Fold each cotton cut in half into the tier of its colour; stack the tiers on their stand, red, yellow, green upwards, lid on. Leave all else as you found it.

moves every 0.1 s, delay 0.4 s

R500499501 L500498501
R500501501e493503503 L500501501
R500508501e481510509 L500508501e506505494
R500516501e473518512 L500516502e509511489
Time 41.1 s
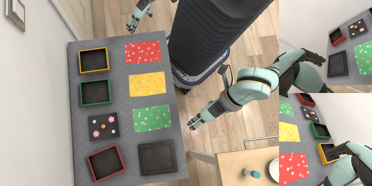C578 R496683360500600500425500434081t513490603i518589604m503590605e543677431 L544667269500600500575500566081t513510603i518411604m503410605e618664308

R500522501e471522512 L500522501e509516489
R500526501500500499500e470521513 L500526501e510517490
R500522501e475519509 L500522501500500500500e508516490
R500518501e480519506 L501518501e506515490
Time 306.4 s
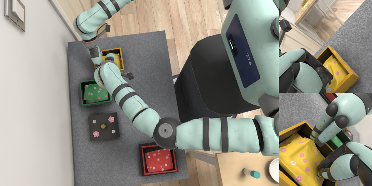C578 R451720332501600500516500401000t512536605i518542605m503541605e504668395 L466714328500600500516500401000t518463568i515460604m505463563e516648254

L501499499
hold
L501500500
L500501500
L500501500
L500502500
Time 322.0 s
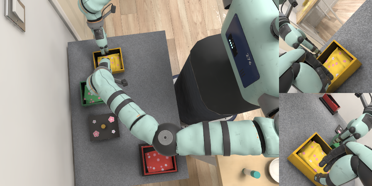C578 R457710347500600500515500401014t512526605i518553605m503552605e510662411 L462709320500600501516501401000t518463568i515460604m505463563e516645250

hold
Lt500499502i499497502
Lt499500513i499485504m500499510
Lt497514531i500473504m499492526
Lt496538535i503459500m498468540
Lt496544524i503468498m499450533
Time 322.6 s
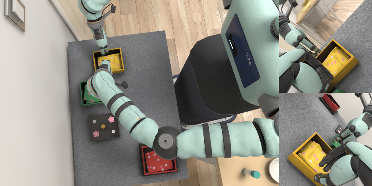C578 R457710347500600500515500401014t512526605i518553605m503552605e510662411 L462709319500600501516501401000t518463568i515460604m505463563e516645248

Lt498535508i503477496m499454517
Lt499519498i502488497m500476503
Lm500489499
hold
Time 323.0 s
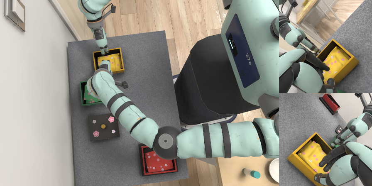C578 R457710347500600500515500401014t512526605i518553605m503552605e510662411 L462709319500600501516501401031t514482602i515428608m503449596e516645248

Lt500495501i500502501m500502500
Li500505501m500505500
L501498500
Li500501500m501500500
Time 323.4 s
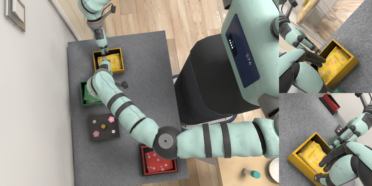C578 R457710347500600500515500401014t512526605i518553605m503552605e510662411 L462709319500600501516501401081t513509604i518412605m503412605e516645248

Lt500495501i500501501m500501500
L502498499t500499500
Lt500497501i500503501m500502500
hold
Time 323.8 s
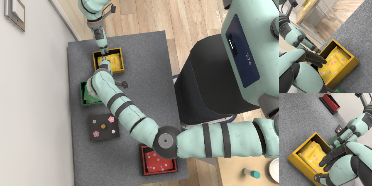C578 R457710347500600500515500401014t512526605i518553605m503552605e510662411 L462709319500600501516501401076t513505605i518417606m503416605e516645248

hold
hold
hold
hold
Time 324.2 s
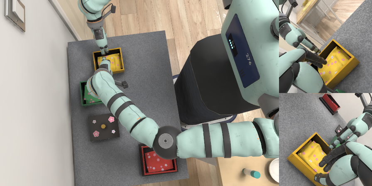C578 R457710347500600500515500401014t512526605i518553605m503552605e510662411 L462709319500600501516501401072t513502605i518418606m503417605e516645248

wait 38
Lt500504499i500497499m500502500
L502498500t500498499i500503499m500505500
R502499499 L502499501t500493499i500508499m500507500
L501500502t500491499i500509499m500511500
R501499499 L501500502t500491499i500510499m500512500
R501499499 L502500502t500490500i500511500m500512500
R502500499 L502500502t500489500i500513500m500512500
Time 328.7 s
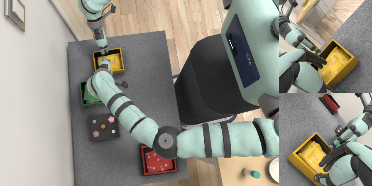C578 R457710347500600500515500401014t512526605i518553605m503552605e510662411 L462709319500600501516501401071t513502605i518418606m504419605e516645248

R502500499500499500500 L501501503t500489500i500512500m500512500
R502500499 L501501503t500490500i500512500m500512500
L501500502t500490500i500505500m500505500
R501499499 L501500502t500497500i500505500m500505500
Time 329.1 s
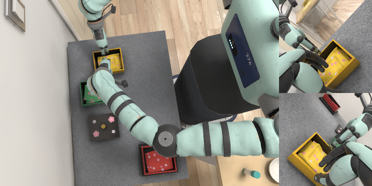C578 R457710346500600500515500401014t512526605i518553605m503552605e510663411 L462710320500600501516501401047t513491604i517431605m504432605e516646249

R501499499 L502500502t500496500
L502500501t500498499m500502499
Lt500496499i500503499m500502499
Lt500499500i500501500m500501500
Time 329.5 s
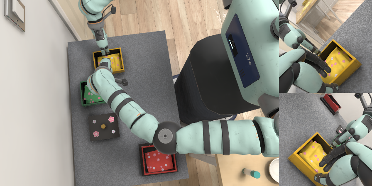C578 R457711346500600500516500401014t512526605i518553605m503552605e510663411 L462711321500600501516501401021t513479605i517445605m504445606e516646251

Lt500497499i500502499m500501500
Li500501500
Lt499500500i500499500m500499500
R502499499
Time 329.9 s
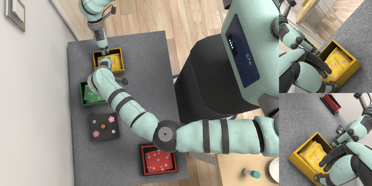C578 R457711346500600500516500401014t512526605i518553605m503552605e510663411 L462711322500600501516501401014t513474604i517448605m504448605e516647252

R502500499 L501500499
R501501500500500499500 L501502499
R501503500 L501503499
R501504500 L501503499
R501504500 L502504500
R501503500 L502504500
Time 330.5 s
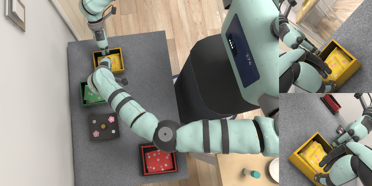C578 R457711346500600500516500401014t512526605i518553605m503552605e510663411 L462712322500600501516501401014t512474604i517447605m504447605e516647252

R501503500 L501503499
R501504499 L501503499
R501504499 L501504499
R501502500 L501503499
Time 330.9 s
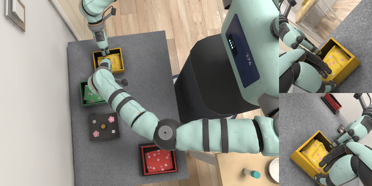C578 R457714346501600500516500401014t512526605i518553605m503552605e510664410 L462714322500600501516501401014t512474604i517447605m504447605e517649253

R502501500
L502499499
hold
R501498499
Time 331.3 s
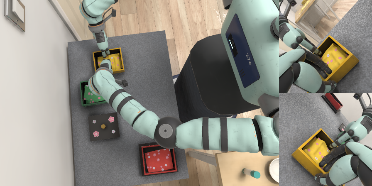C578 R457716346501600500516499401014t512526605i518553605m503552605e511665409 L461717322500600501516501401014t512474604i517447605m504447605e517651255

hold
hold
hold
R501499500t500502500i500498500m500498500 Lt500499500m500501500
Rt501503499 Lm499500500
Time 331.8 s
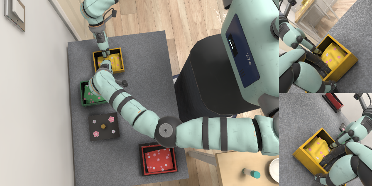C578 R457717346501600500516500401014t512526605i518553605m503552605e511666409 L461717322500600501516501401014t512474604i517447605m504447605e517651255

R501499500t501509497i500494498m500497498 Lt501493498i500504499m500502499
Rt500501500i500499500m500499500 Lt500497500i500503500m500503500
Rt500505499i500496499m500498499 Lt501496499m500501499
Rt501510497i499493498m501496499 Lt500503501i500498501m500500501
Rt502516494i499490496m501494498 Lt500501500i500499500m500500501
Rt501511496i499493497m500496499 Lt501493498i500505498m500503499
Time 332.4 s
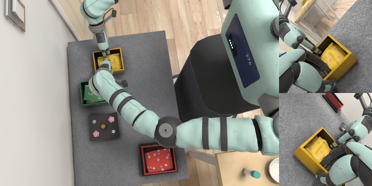C578 R457717347501600500516500401006t513531603i518549605m503550605e511666409 L461717322500600501516501401010t513471603i517449605m503448605e517651255

Rt500504499i500497499m500499500 Lt502484494i500511496m500506497
Rt500503500i500498500 Lt500502501i500499501m500501500
Rt500502499i500499500 L502498499t499502501i500497501m500499501
Rt500501500i501500500m500501500 Lt500496499i500501499m500500501
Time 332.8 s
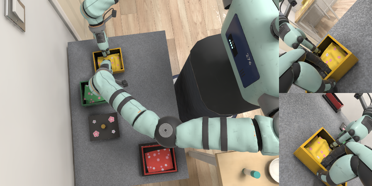C578 R457717347501600500516500401001t513534603i517547604m504547604e511666409 L461717322500600501516501401009t513471604i517449605m503449606e517651255

Rt500500499 Lt501487495i500508497m500504498
Rt501504499i500498499m500499500 Lt501489496i500507498m500504498
Rt501511496i499493498m500496499 Lt502484493i499510496m500506497
Rt502518492i499489495m500494497
Lt502484493
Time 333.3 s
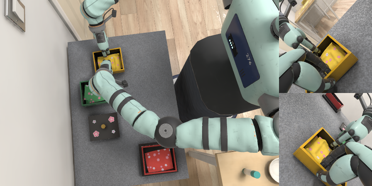C578 R457717347501600500516500401003t513532604i517547605m504548605e511666409 L461717322500600501516501401005t513469604i518451604m503451605e517651255

Rt502517492i499489495m500494497 Lm501505498
Rt502517493
Li500510496
hold
hold
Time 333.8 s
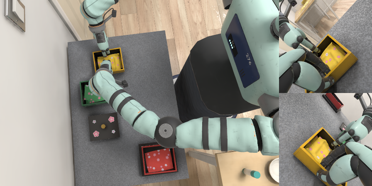C578 R457717347501600500516500401000t513534603i518546604m503547604e511666409 L461717322500600501516501401000t513466603i517454604m503453604e517651255

R501495499 L502495500
R501491499 L501491500
R502486498 L501485500
R503482498500501500500 L502480499e496487495
R506478495 L507477496e496484487
R510476492 L512477494e497484481
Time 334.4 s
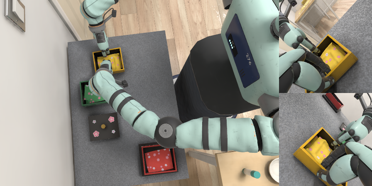C578 R457717347501600500516500401000t512534603i516546604m503547604e511666409 L461717322500600501516501401000t514466603i518454604m504454604e517651255

R513480489 L514481490
R515486486 L515486486
R515490483 L515489483
R514492482 L515492482
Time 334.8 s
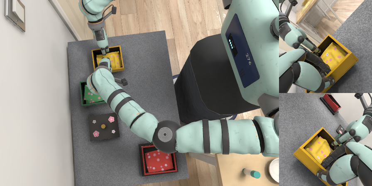C578 R458710346501600500515500401000t512533603i516545604m503546604e510662412 L462710321499600500516500401000t514466603i518454604m504454604e516645250

R514493480 L515493480
R514494478 L514494478
R514494477 L514494477
R513494476 L514494477
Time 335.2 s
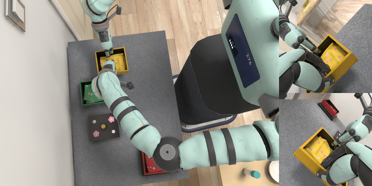C578 R464704340501600500515500401000t512533603i516545604m503546604e510660413 L468703316499600501516501401000t514467603i518454604m504454604e516639239

R514496475500501500500 L514495476500501499500e509495478
R515497475i501491496m501496498 L514496475e510495478
R514496475 L514496475
R514496475 L513497474
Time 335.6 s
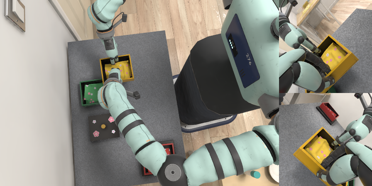C578 R469702331501600500515500401000t512533603i516545604m503546604e508661410 L473701306499600501516501401000t514466603i518454604m504454604e519637228

R514497475t502518491 L513497474t502483493m500503499
R513498476500501500500 L514498475500501500500
R513498477 L513499476
R513497477 L513499477
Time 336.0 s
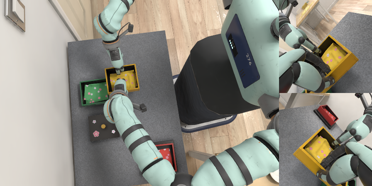C578 R475701320501600500514500401000t513533603i518545604m504546604e506663405 L479700296500600501515501401000t514467603i518454604m504454604e523634217

R513498477 L513498478500501499500
R513498477 L512499478
R512498477499501500500 L511498478
R511497477 L511498478500501500500e514496487
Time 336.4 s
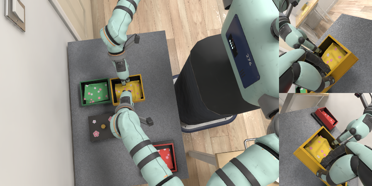C578 R481700309501600500514500401000t513534603i518546604m504547604e503664398 L484700284499600501515501401000t514466603i518454604m504453605e530634207

R512498477 L511499477
R512499476e498507477 L511499477
R512499476500501500500 L511499477
R511498477 L512499477500501500500
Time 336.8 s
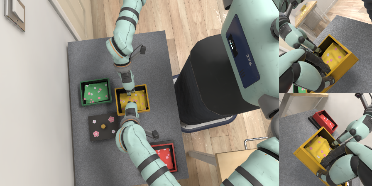C578 R486700299501600500513500401000t513533603i518545604m504546604e501666391 L489699274500600501514501401000t514467603i518454604m504453605e537633200

R511497477 L512499478
R511498477 L512499478499501499500
R511498477500501500500 L511498478
R512498477 L510498478500501500500
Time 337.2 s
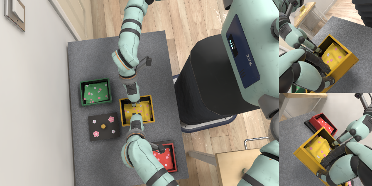C578 R490700288501600500512500401000t513533603i518545604m504546604e500668381 L493700264500600501513501401000t513467603i518454604m504453604e545632193

R511498477499501501500 L511499477
R511498477 L511499477
R511498478 L511498478
R512498478 L511498478500501500500e513494495
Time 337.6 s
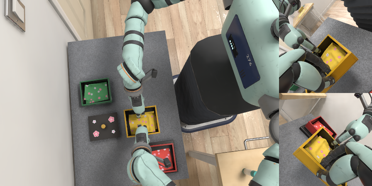C578 R495700278501600501511500401000t513533603i518545604m504546604e499668372 L498700253500600501512501401000t514467603i518454604m504454604e553631188

R512498478 L512499478
R511498478 L512499477
R512498477500501500500e506502476 L512499477
R512498477 L512498477
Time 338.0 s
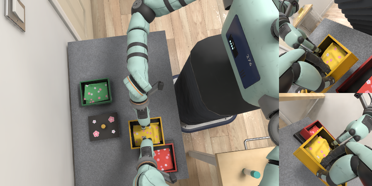C578 R500700266501600500510500401000t513533603i518545604m504546604e500668359 L503700241500600501511501401000t514467603i518454604m504454604e563629183

R512500478 L512500477
R512501479 L512501478
R511502482 L511502481
R510502485 L509502484
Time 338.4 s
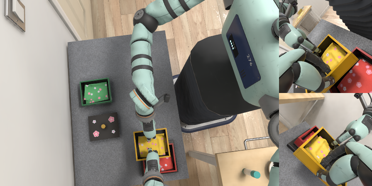C578 R504700257501600501510500400000t513533603i518545604m504546604e501668351 L507700232499600501511501401000t514467603i518454604m504454604e568627181

R507501489 L506501489
R504500494 L504500495
L503499499
hold
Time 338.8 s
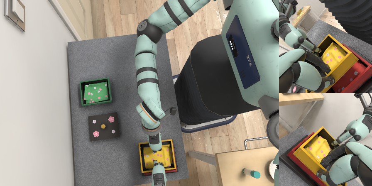C578 R509701247501600501509501400000t513534603i518546604m504547604e504667342 L512701222499600502511502401000t514466603i518454604m504453605e575625180

hold
hold
hold
hold
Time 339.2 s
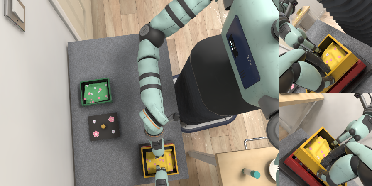C578 R511702243501600500510500400000t513534603i518546604m504547604e506667338 L514702218500600501510501401000t514466603i518454604m504453605e577625180

R502499502 L501499503
hold
R501500502 L501500503
R501501502 L501501503
R501500502 L501500503500501500500
R501500502 L501499502
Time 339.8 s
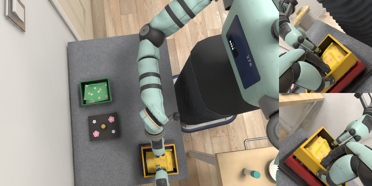C578 R511702243501600500510500400000t513534603i518546604m504547604e506667339 L514702218500600501510501401000t514466603i518454604m504453605e577625180

R501500501 L501500502
R501500501 L501501502
R501501501 L501501501
R500501501 L501500501
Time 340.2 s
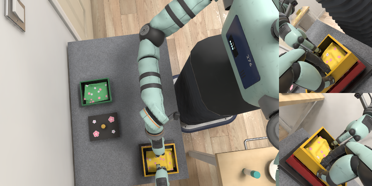C578 R511703244501600500509500400000t513534603i518546604m504547604e506668339 L514703219500600501510501400000t514466603i518454604m504453605e576626180

R500501501 L501500501
R501501501 L501501502
R501500501 L501501502
R501500501
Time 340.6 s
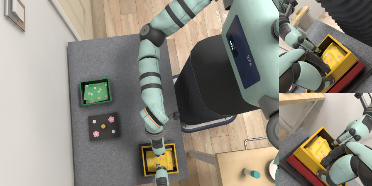C578 R511704244501600500509500400000t513534603i518546604m504547604e506668339 L514704219500600501510501400000t514466603i518454604m504453605e576626180

L500499501
R501499500 L500499501
Rt503518492
R501498501
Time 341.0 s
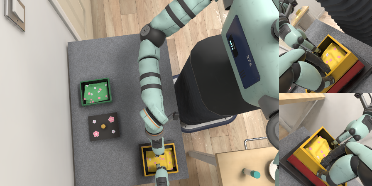C578 R511705244501600500509500400000t513534603i518546604m504547604e507669339 L514705219500600501510501400000t514466603i518454604m504453605e576627180

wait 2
L501499502
R501499501
L501499501
R501500501 L501499501
hold
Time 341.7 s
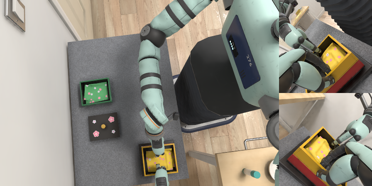C578 R511706244501600500509500400000t513534603i518546604m504547604e507669339 L514705219500600501510501400000t514466603i518454604m504453605e576627180

R501498501
hold
hold
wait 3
Rt502514494i499492497m500496499 Lt502486494i499508497m500503499
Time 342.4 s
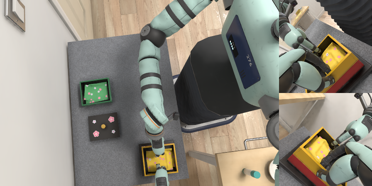C578 R511706244501600500509500400001t513533603i518546604m504547604e507669339 L514706219500600501510501400001t514467603i518453604m504453605e576627180

Rt501506498i500497499m500499499 Lt501495498i499503499m500501500
Rt500499500i500501500m500501500 Lt500501500i500499500m500499500
Rt500499500i500501500 Lt500501500i500499500m500499500
Rt500498500i500502500m500502500 Lt500502500i501498500m500498500
R501499501t500498500i500502500m500502500 Lt500502500i500498500m500497500
Rm500502500 Lt500502500i500498500
hold
Rt500498500i500501500m500502500 Lt500503500m500498500
Rt500497501i500502501 Lt500503501i500498501
Ri500503501m500502501 Lm500498500
Rt500498501 Lt499502501i499498501
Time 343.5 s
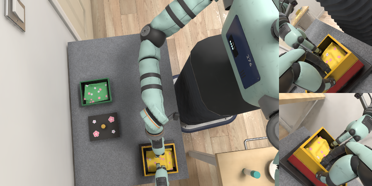C578 R512706244501600500509500400007t513530603i518549604m504550604e507669339 L514706219500600501510501400007t513470604i518451604m504450605e576627180

Rt500498501
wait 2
Ri499501500
hold
R501498502 L500498503
R500498503
R500499502
hold
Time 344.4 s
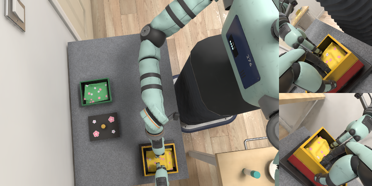C578 R512706244501600500509500400014t513526605i518552605m504552605e507669339 L514706219500600501510501400013t513474605i517448605m504447605e576627180

hold
R501494501 L501495501
R500490502 L501491502
R500484502 L500485502
R500479502 L500481502
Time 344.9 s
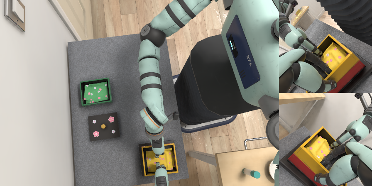C578 R511706244501600500509500400014t513526605i517553605m504552605e507669340 L514706219500600501510501400013t513474605i517448605m504447605e575628180

R497481504 L498482504
R494486508 L495486507
R487489514 L489489514
R480491520 L483491521
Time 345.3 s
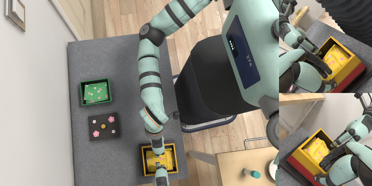C578 R511701244501600500509500400014t513526605i517553605m504552605e505666340 L514701220500600501510501400013t513474605i517448605m504447605e577625180

R477494523 L482494523
R478496522 L483496523
R481498520 L484497521500499500500
R482499519 L485498519
